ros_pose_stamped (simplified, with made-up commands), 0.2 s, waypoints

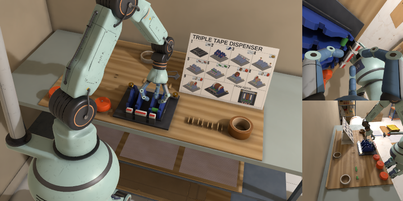R 299 -187 129, -41 -2 -91, -91 -9 41, 48, tips 0 -32 133, 27 16 133, -28 16 133. Base. Camera -612 -445 1035, 69 21 -69, 32 -95 3
pose: {position: {x: 0.2988, y: -0.1870, z: 0.1294}, orientation: {x: 0.723, y: -0.659, z: -0.147, w: 0.150}}
gripper: {position: 0.0477}
thumb: {thumb_x: 0.0000, thumb_y: -0.0321, thumb_z: 0.1330}
index: {index_x: 0.0274, index_y: 0.0161, index_z: 0.1329}
middle: {middle_x: -0.0277, middle_y: 0.0155, middle_z: 0.1326}
base: {forward: 0.0000, left: 0.0000, turn_left: 0.000}

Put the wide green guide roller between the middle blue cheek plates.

pose: {position: {x: 0.3110, y: -0.1727, z: 0.1394}, orientation: {x: 0.763, y: -0.616, z: -0.141, w: 0.136}}
gripper: {position: 0.0481}
thumb: {thumb_x: 0.0000, thumb_y: -0.0323, thumb_z: 0.1330}
index: {index_x: 0.0277, index_y: 0.0164, index_z: 0.1328}
middle: {middle_x: -0.0280, middle_y: 0.0155, middle_z: 0.1325}
